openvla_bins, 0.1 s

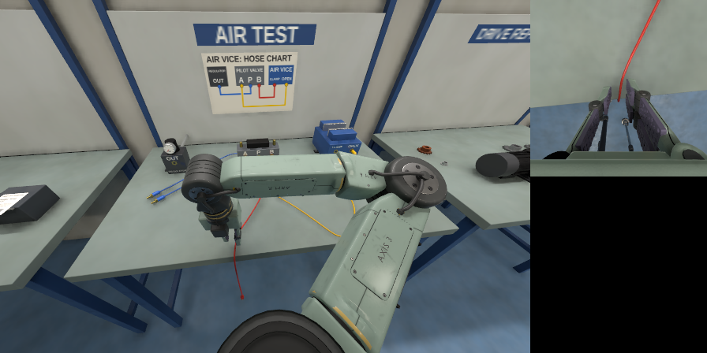R -94 168 500, 5 67 74, 100 -7 -1, 24. Base. Head 11 40. Camera 511, 0 -77 -64

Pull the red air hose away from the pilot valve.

129 133 132 128 135 134 51 128 128 128 128 128
